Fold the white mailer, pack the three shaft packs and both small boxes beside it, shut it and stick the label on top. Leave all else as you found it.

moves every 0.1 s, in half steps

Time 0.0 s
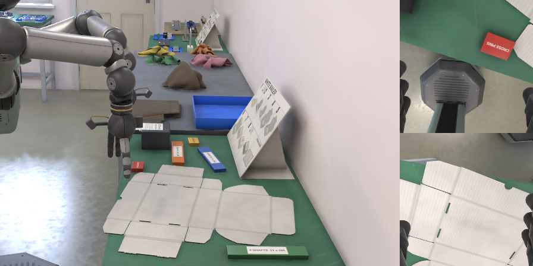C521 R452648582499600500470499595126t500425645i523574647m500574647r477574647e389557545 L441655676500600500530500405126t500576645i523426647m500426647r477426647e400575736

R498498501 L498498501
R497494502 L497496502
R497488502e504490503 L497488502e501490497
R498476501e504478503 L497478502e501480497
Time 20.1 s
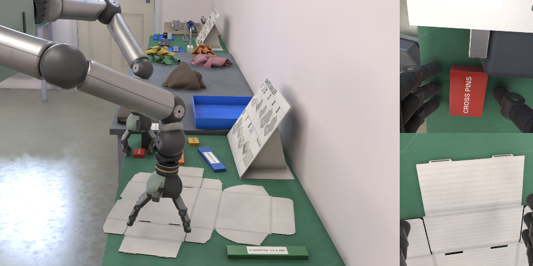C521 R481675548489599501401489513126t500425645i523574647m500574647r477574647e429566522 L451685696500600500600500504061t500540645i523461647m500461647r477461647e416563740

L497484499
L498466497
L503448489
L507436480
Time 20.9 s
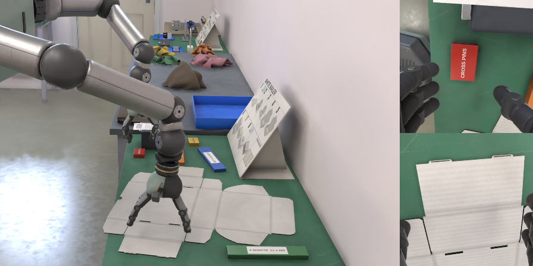C521 R481675548489599501401489513126t500425645i523574647m500574647r477574647e429566522 L453670692500600500600500504061t500540645i523461647m500461647r477461647e415558741

hold
hold
L511498487t500502500i500498500m500498500r500498500
L526496472500502500500t500505500i500495500m500495500r500495500
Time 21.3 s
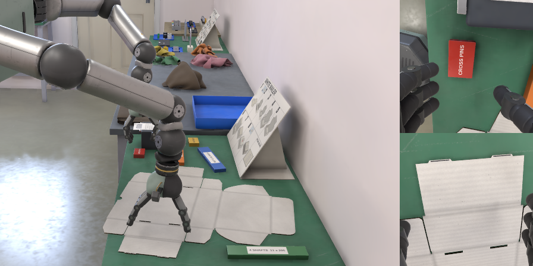C521 R481675548489599501401489513126t500425645i523574647m500574647r477574647e429566522 L455670691500600500600500504063t500541645i523460647m500460647r477460647e416558741

L550492449500506500500t500509500i500492500m500492500r500492500e559494453
L571490430500510500500t500511500i500489500m500489500r500489500
L585488418500510500500t500512500i500488500m500488500r500488500
L587488414500510500500t500513500i500488500m500488500r500488500
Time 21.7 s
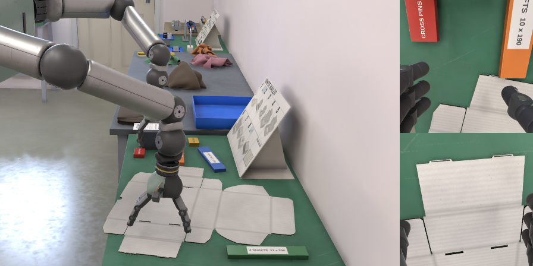C521 R481675548489599501401489513126t500425645i523574647m500574647r477574647e429566522 L471668675500600499600500498085t500552645i523448647m500448647r477449647e430558728

L587488414502510499500t500514500i500488500m500488500r500488500
L586492415502510499500t500513500i500488499m500488499r500488499
L581506427500510504500t500512500i500488499m500488499r500488499
L573520443501510511500t500510501i500488500m500488500r500488500
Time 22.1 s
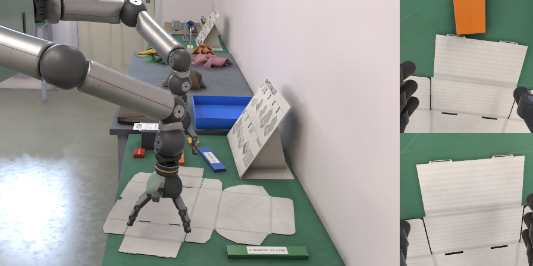C521 R481675548489599501401489513126t500425645i523574647m500574647r477574647e429566522 L489669659496600500599504490114t500566645i523434646m500434646r477434646e444560706

L554526465502508512500t500509500i500491500m500491500r500491500
L535524480501506511500
L515512494t500504499
L502502499
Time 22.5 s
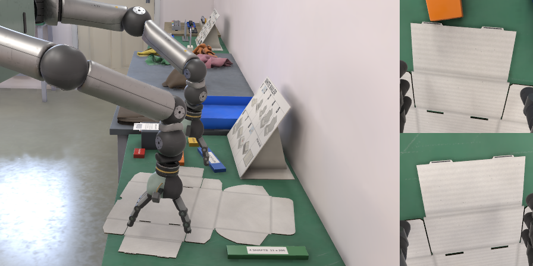C521 R481675548489599501401489513126t500425645i523574647m500574647r477574647e429566522 L496673654489599501598511486126t500573645i523427646m500427646r477427646e449564688

Lt500502500
L498498501
R497502499 L500502500
R498524501 L497516499
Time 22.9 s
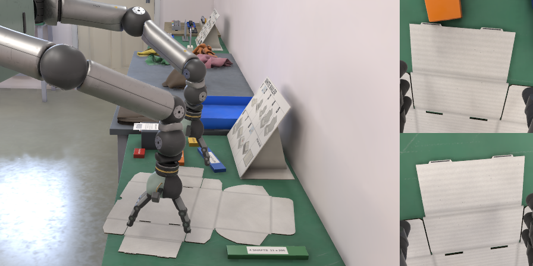C521 R481676548489599501401489513126t500425645i523574647m500574647r477574647e429566522 L496674655490599501599510487126t500575645i523427646m500427646r477427646e449564688

R497544504 L496530500
R497544502 L496538500
R498532501 L497536499
R497522499 L497530499
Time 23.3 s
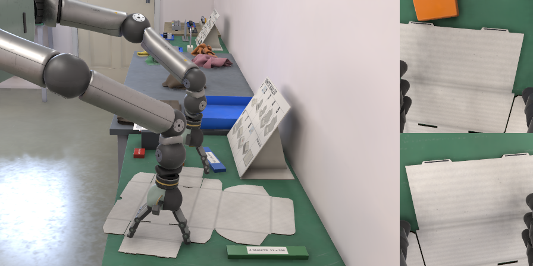C521 R481685549489599501401489513126t500425645i523574647m500574647r477574647e429572526 L496682654490599501599511487126t500575645i523427646m500427646r477427646e448569685

R496514500 L496522500
L497512502
L497506499
L499502498
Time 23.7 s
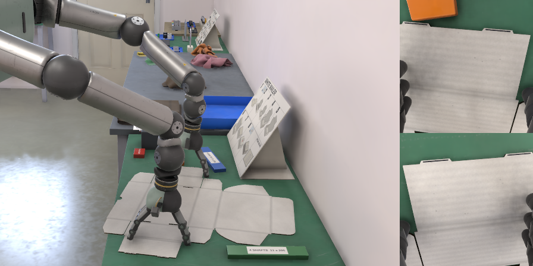C521 R481686549490600501401490513126t500424645i523574647m500574647r477574647e429573526 L496685655490599501599510487126t500575645i523427646m500427646r477427646e448572683

hold
hold
R491502505 L491500496
R486502508 L484500493
R477502508 L476500495
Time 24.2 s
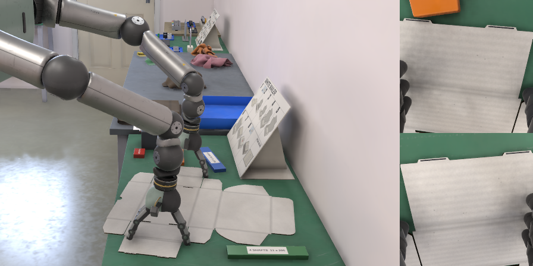C521 R480686549491600501401491513126t500423644i523574647m500574647r477574647e429573525 L494685653490600501599510487126t500576645i523427646m500427646r477427646e448572685

R468502504t500502501 L469500499
R461500499t500504502 L462500498t500498500
R457500497 L460500497t500497501e499494514
R452500497t500506503 L457500497
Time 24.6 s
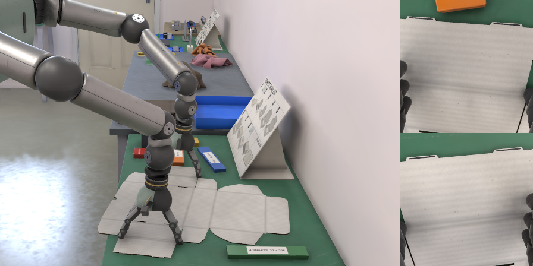C521 R474686550491600501401491513126t500421644i523574647m500574647r477574647e426572519 L488685653491600501599509487126t500576644i523427646m500427646r477427646e447570691

R452500497 L453500499t500497501
R450502496t500506503 L451500498t500496501
R448502497t500506503 L452500497499500503500t500496502
R448502497t500507502 L452500497
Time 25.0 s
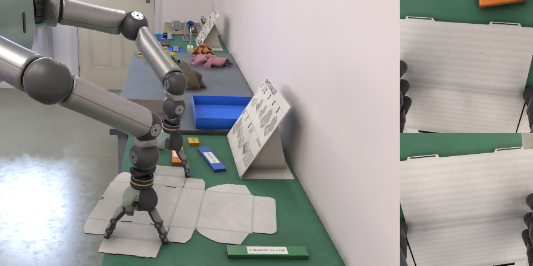C521 R464686549491600501401491513126t500422644i523574647m500574647r477574647e422572511 L478685653491600501599509487126t500575644i523427646m500427646r477427646e445569697

R450502496 L452500497
R453502494499502503500t500507502 L455500498t500496502
R456502495 L460502497
R460502497 L465502499
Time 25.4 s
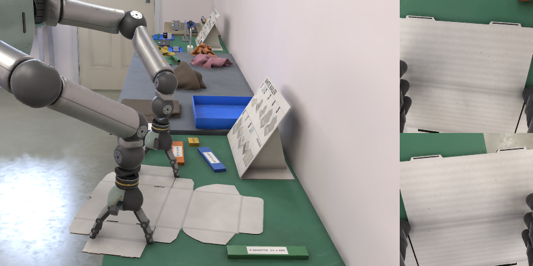C521 R455686549491600501401491514126t500425645i523574647m500574647r477574647e418571505 L469685652491600501599509487126t500575645i523427646m500427646r477427646e444570702

R468502500 L469500499
R479504500t500504502 Lt500496501
R490502499 L494500501
R495492496 L502492503
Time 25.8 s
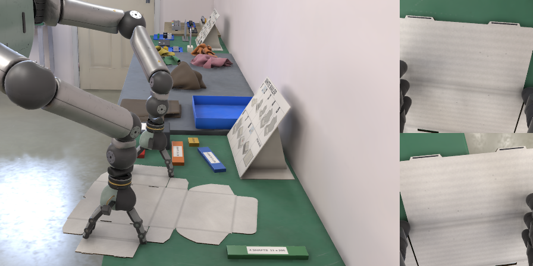C521 R452686549491600501401491514126t500425645i523574647m500574647r477574647e417572503 L466685652490600501599510487126t500574645i523427646m500427646r477427646e443570703

R501478493 L505478504
R503454494e504470495 L505452504t500499501
R503436496t500498499 L504436503t500502500
R500452500t500496499 L502452503
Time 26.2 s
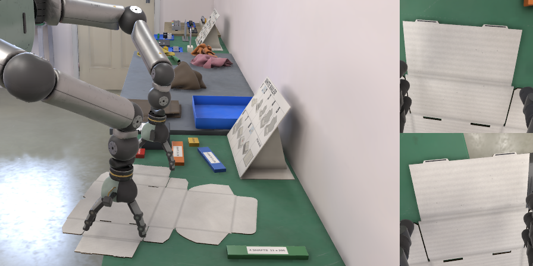C521 R452677547490600501401490514126t500428647i523574647m500574647r477574647e417566500 L467676652490599501599510486126t500573646i523427646m500427646r477427646e443565706

Lt500502499
R500498500
L501500497
hold
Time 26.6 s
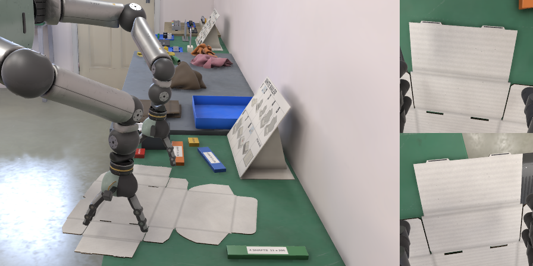C521 R453675547490599501401490514126t500424645i523574647m500574647r477574647e417565500 L467674653490599501599510487126t500574645i523427646m500427646r477427646e443564706

hold
R501500511 L485496494500500496500t500497500i500504500m500504500r500504500
R511500524 L469494485500500491500t500493500i500507500m500507500r500507500
R523502542501500497500 L445492471497500483500t500490500i500510500m500510500r500510500e493500513
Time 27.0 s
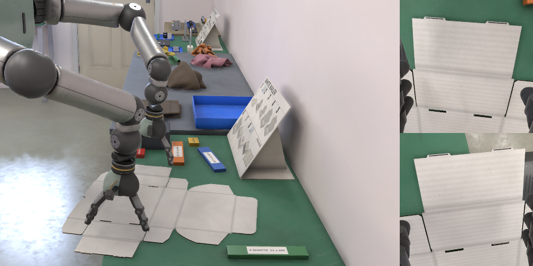C521 R454675549490599501401490514126t500424645i523574647m500574647r477574647e418565502 L464673651493600501599507486123t500572645i523431647m500431647r477431647e442564707

R533504559500498496500 L425490460495500475500t500489500i500510500m500510500r500510500e492504514
R539506570499498494500 L412488453495498471500t500491500i500511500m500511500r500511500e497510502
R541506573 L406488452497498470500t500492500i500511500m500511500r500511500e507518480
R544506574500500496500 L404488448497500470500t500494500i500511500m500511500r500511500e518522451
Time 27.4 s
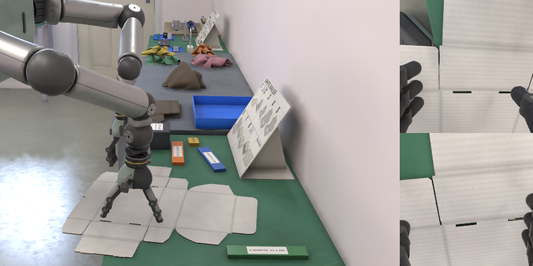C521 R462677564493600500401493513126t500424645i523574647m500574647r477574647e426568515 L447671642514599498598486487099t500561646i523444647m500444647r477444647e442566708

R544506574499500494500 L406490447497500470500t500494500i500512500m500511500r500511500
R540506567499500494500 L415492454499500473500t500493499i500512500m500512500r500512500e534526385
R536506565500500496500 L419494458497500474500t500492499i500505500m500505500r500505500e534514343
R532506558500500496500 L433502462496498477500t500491499i500504500m500505500r500505500e523510324
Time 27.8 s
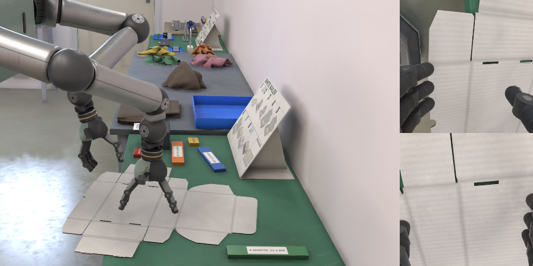C521 R472679579496600500401496513126t500424645i523574647m500574647r477574647e431570531 L428670631534594495593466487080t500553645i523456647m500456647r477456647e448571683

R528508551500500496500 L447514468499498482500t500491500i500503500m500503500r500503500e504508323
R522514538 L464530477499498487500t500501500i500501500m500501500r500501500e489514362
R509518520501500497500 L484544488t500494501i500506500m500506500r500506500e484526443
R503522510 L494556497t500500499i500501500m500501500r500501500e488534495
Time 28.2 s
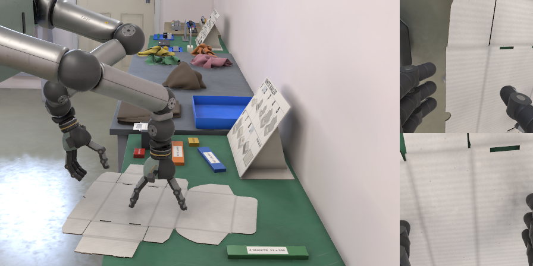C521 R477682587497600500401497513126t500424645i523574647m500574647r477574647e433573542 L421676626543590494589456489073t500549645i523458647m500458647r477458647e447575655

R502524503 L498556501500500500500t500496500e492532518
R498524501 L498546501t500496500e494526522
R497522499 L498530501t500492500i500504500m500504500r500504500
R496518497 L498516501t500484498i500508499m500508499r500508499
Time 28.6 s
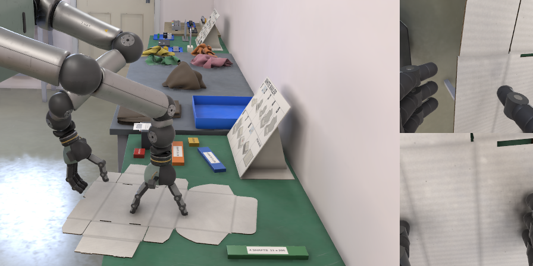C521 R478686588499600500401499513126t500424645i523574647m500574647r477574647e432576544 L421686626543590494589456489066t500544645i523460647m500460647r477460647e445581657

R496518497t500501499 Lt500499500i500499500m500499500r500499500
R496518497 L500500500500500500500
hold
hold
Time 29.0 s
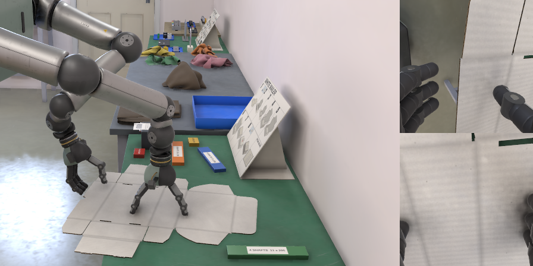C521 R478687588499600500401499513126t500424644i523575646m500575646r477575646e432576545 L421687626544590494589456489063t500541645i523460647m500460647r477460647e445581658

L499498498
Rt500502501m500498501r500498501
R495518498i500498501 L503498498
R495520498t500502502 L510498497
R495522498r500497501 L521498497e507488526
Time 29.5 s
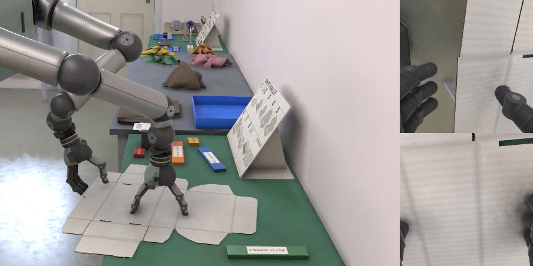C521 R478687588499600500401499513126t500424644i523575646m500575646r477575646e432576545 L422687626544590494589456489066t500542645i523459647m500459647r477459647e446580658

Rm500497501 L533498498e509492548
Ri500497501 L535490497e508494555
Rt500502501 L530478497e504496553
Rr500496502 L524462498e505486538
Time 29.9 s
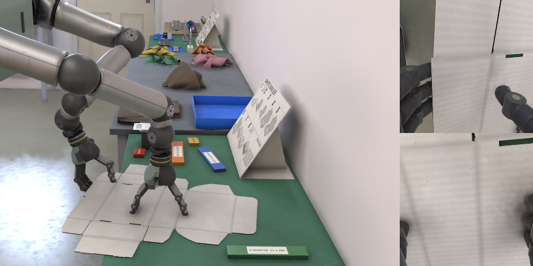C521 R478687588499600500401499513126t500424645i523575646m500575646r477575646e432576545 L429685625543590495589456489066t500542645i523458647m500458647r477458647e447579669

Rt500503502m500496502 L519448496m500501500r500501500e510470517
Ri500497502 L527444494500500500500i500502500e511458512
Ri500496502 L536448494499500503500i500503500e510448522
Rt500503501r500495502 L546458492501500506500i500504500m500504500r500504500
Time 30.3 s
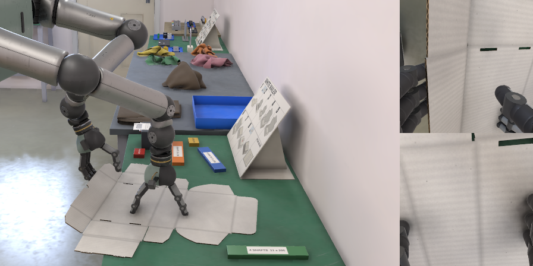C521 R478687588499600500401499513126t500424645i523575647m500575646r477575646e432576545 L433674625542590494590457488068t500543645i523456647m500456647r477456647e449572673

L555466492502500512500i500505500m500505500r500505500
L562480493503498517500
Rt500504501m500496502 L569490491501498522500i500506500m500506500r500506500
L568504490501500522500m500506499r500506499
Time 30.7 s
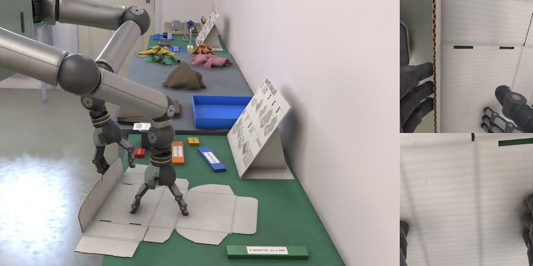C521 R478687588499600500401499513126t500423644i523574647m500575647r477574646e432576545 L445670623530595496594469488067t500543645i523458647m500458647r477457647e450563683

L566516491501500522500i500505499
Rt500505502i500496501 L558524493503500521500
L548530491502500515500
Rm500495501r500495502 L536528494500500509500m500503500
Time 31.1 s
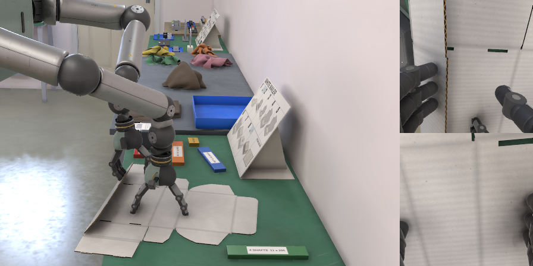C521 R478687588499600500401499513126t500423644i523574646m500575647r477575646e432576545 L456674622516599498598484487065t500543645i523460646m500460646r477460646e449564685

Rt500506503 L523522496r500503500
L515516498
Li500504501m500504501
Rt500507503 L498502501r500505501
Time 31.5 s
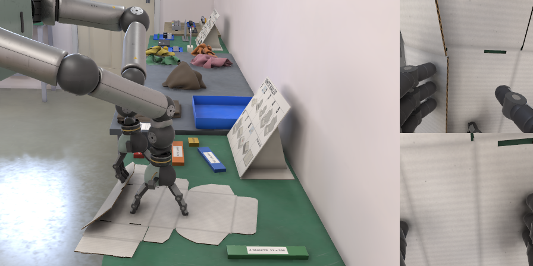C521 R478687588499600500401499513126t500423644i523574646m500574646r477574647e432577545 L458676621512599498598488487067t500543645i523458646m500458646r477458646e449565684

L483484503500498491500
Ri500496502 L465468503498498488500e500480509
R494522497t500507503 L455458505498500488500
R494514497t500507503 L450454505499500489500
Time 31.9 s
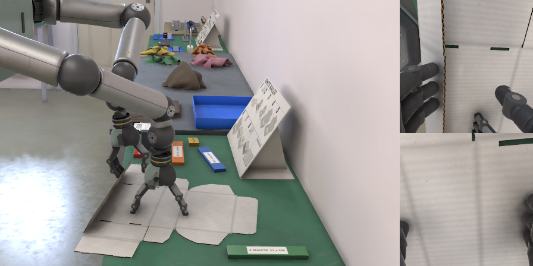C521 R478687588499600500401499513126t500423644i523575646m500574646r477575646e432576544 L452670622518598497598482488064t500543645i523461647m500461647r477461647e449561686

R494502497m500495502r500494502 L453452506500500491500i500501500r500501500
R494486497t500508503 L463454503i500498500m500498500
R495470498m500497502 L473456501501500502500r500498500e502460492
R495470498t500503502i500501500m500502500r500501500 L482468501i500497500m500497500r500497500e502464492
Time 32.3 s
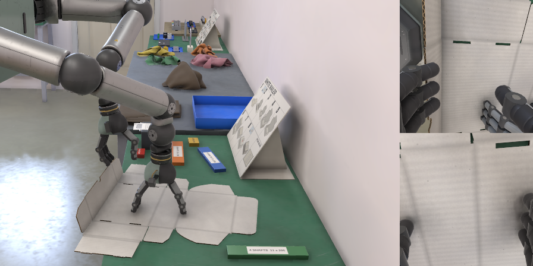C521 R478684588498600500401498513123t500429647i523571648m500570648r477570648e433574543 L445660623521598496597479488064t500543645i523461647m500461647r477462647e450554686

R496482500t500497499i500503499m500503499r500504499 Le502482495
Rt500495498m500503499 L494498501
Ri500502499m500502499
Rt500497498
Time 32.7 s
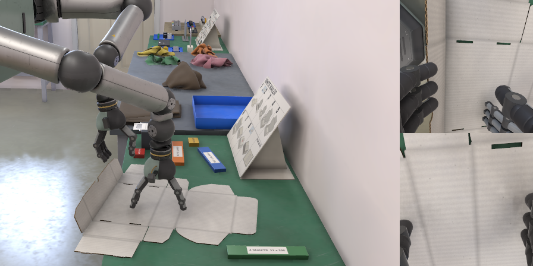C521 R477682588498600500401498513126t500426646i523573647m500573647r477573647e433573542 L443658623521598497597479488066t500543645i523459647m500459647r477459647e450552685

Rt500498499r500501499
hold
L497502499
hold
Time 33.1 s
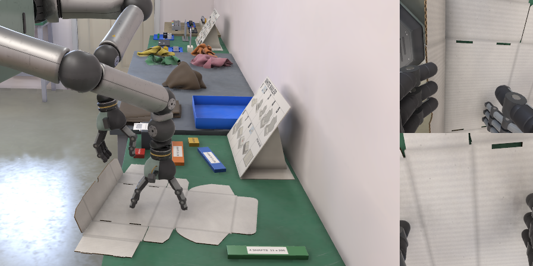C521 R477682588498600500401498513126t500424645i523574647m500574647r477574647e433573542 L443658623521598497597479488066t500543645i523459647m500459647r477459647e450552685

hold
Rr500499500 L499498503500498500500
R491498500t500504500i500496500m500496500r500496500 L505496513495492503500t500504500i500496500m500496500r500496500
R482498505t500508500i500493500m500493500r500492500 L514492529488484507500t500507500i500492500m500492500r500492500
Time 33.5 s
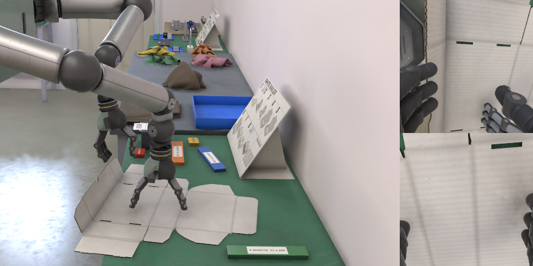C521 R477682588498600500401498513126t500425645i523573647m500573647r477572647e433573542 L444658624520598496597480490067t500543645i523459647m500459647r477459647e449552688

R470498512t500510500i500490500m500490500r500490500 L530486557477472513500t500510500i500490500m500490500r500489500e462488624
R457500517499500498500t500511500i500490500m500490500r500490500 L541480580466460517500t500512500i500488500m500488500r500488500e433488666
R449500519t500509500i500490500m500490500r500495500 L549480592460450522500t500513500i500488500m500488500r500488500
R446500519t500508500i500497500m500496500r500496500 L555482593457446526500t500513500i500488500m500488500r500488500
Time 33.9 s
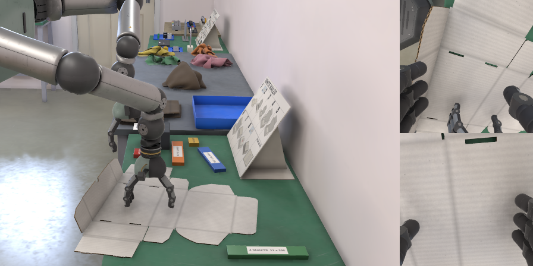C521 R469682591499600500401499513106t500437645i523561647m500561647r477561647e432574538 L453655639511597479597494521091t500554645i523446647m500446647r477446647e436551720

R445500517i500497500m500497500r500496500 L567488579456444532500t500511500i500491500m500491500
R447502516501500497500t500497500i500500499m500500499r500498500 L573496560453446538500
R453504515t500505501i500494500m500494500r500494500 L582506539449446544500t500503499
R460508511t500498500i500500499m500499500r500498500 L589516524449448547500
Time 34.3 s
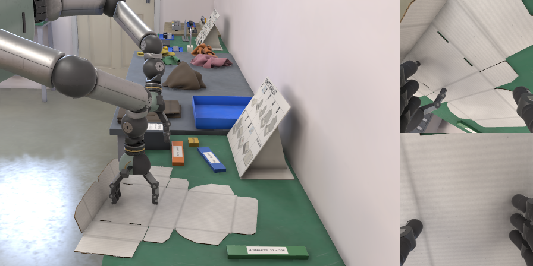C521 R458682595500600500401500513100t500439646i523558647m500557647r477558647e431575536 L469654653499585448577534554109t500564645i523437647m500437647r477438647e421557737

R472512507t500503499i500499500m500499500 L593524510447450553500
R480518505t500508500i500496500m500496500r500496500 L591528502447452553500t500501500
R485520502t500500499i500499500m500501500r500501500 L577534494453458547500
R488520500t500500499i500501500m500501500r500501500 L557540487463468537500
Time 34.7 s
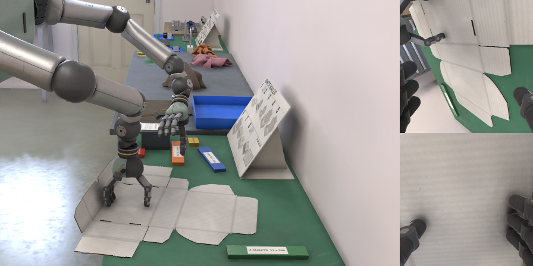C521 R453686597500600500401500513092t500444646i523554647m500554647r477554646e430578536 L488659654495558419535577553109t500564645i523437647m500437647r477438647e426572729

R490516499t500497499i500502500 L530546481478480522500
R488520500i500502500m500503500 L510550476491490508500
Rr500503500 L500540479
Ri500503500m500504500r500504500 L498526488500498500500
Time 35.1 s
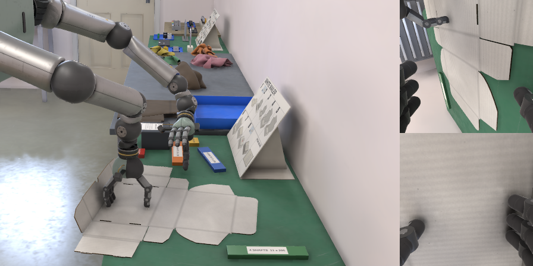C521 R453686597499600500401499513094t500442645i523554647m500554647r477554646e430578536 L493669650497549413522585547110t500565645i523437647m500437647r477438647e429583720

Ri500504500m500505500r500505500 L498512492
Rt500498500m500506500
Ri500505500r500506500 L499498498
Rm500507500
Ri500505500r500507500
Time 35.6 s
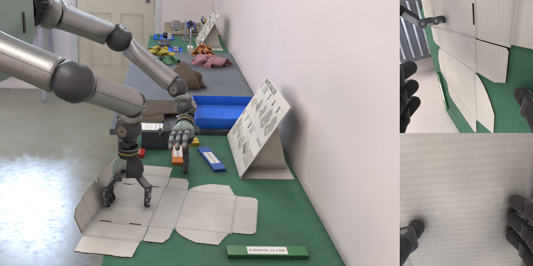C521 R453686597498600500401498513095t500442645i523556647m500554647r477554647e430578536 L493671649497549413521585547110t500565645i523437647m500437647r477438647e429584719

R490518499498500492500m500507500r500507500
R487518498499500487500m500507500r500507500
R486516499500500479500r500507500
R486514499500500475500m500507500r500507500e496506489
